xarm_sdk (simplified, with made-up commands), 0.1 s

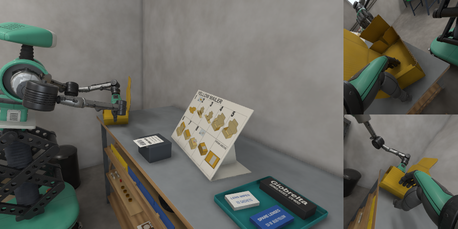R 454 -243 876, 11 57 -82, 24 78 58, 51, tips 15 16 124, 21 82 125, 4 82 125, -12 84 122, -28 85 109. L 547 52 798, 1 2 -100, 32 95 2, 96, tips 15 9 123, 21 -106 124, 4 -107 125, -13 -107 122, -28 -103 103. Base. Camera 114 -1310 1224, 54 79 -29, 83 -56 4
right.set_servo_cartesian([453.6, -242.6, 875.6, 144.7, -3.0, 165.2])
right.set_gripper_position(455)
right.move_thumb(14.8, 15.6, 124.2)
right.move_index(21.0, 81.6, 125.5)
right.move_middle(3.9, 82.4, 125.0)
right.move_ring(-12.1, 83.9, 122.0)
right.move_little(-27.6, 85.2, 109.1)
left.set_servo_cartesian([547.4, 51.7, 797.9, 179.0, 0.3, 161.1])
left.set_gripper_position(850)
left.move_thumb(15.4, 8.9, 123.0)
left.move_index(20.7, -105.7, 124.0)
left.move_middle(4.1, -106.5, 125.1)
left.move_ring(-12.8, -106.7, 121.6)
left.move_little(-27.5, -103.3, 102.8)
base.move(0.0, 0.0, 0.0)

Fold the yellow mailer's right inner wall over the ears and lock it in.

right.set_servo_cartesian([457.2, -232.6, 877.5, 143.3, -3.3, 165.3])
right.set_gripper_position(503)
right.move_thumb(15.3, 10.8, 124.1)
right.move_index(21.1, 83.3, 125.6)
right.move_middle(3.9, 83.2, 125.1)
right.move_ring(-12.1, 83.3, 122.0)
right.move_little(-27.6, 85.3, 109.1)
left.set_servo_cartesian([546.6, 51.3, 788.0, 177.1, -0.3, 161.1])
left.set_gripper_position(849)
left.move_thumb(14.7, 7.9, 123.1)
left.move_index(20.7, -105.6, 124.1)
left.move_middle(3.2, -100.2, 127.0)
left.move_ring(-12.7, -106.9, 121.6)
left.move_little(-27.8, -104.5, 101.8)
